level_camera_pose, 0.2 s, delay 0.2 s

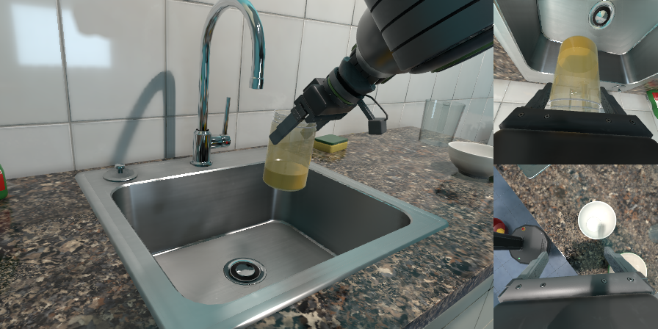R 742 48 747, -42 91 2, -4 -4 100, 110. L 102 161 647, -49 75 45, -71 -3 -71, 88. Camera 1190, 3 34 94, 100 -8 0
R686512437458591502496496600110 L526540412451575545429497429088

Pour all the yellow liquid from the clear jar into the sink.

L506543393435567536436478426079
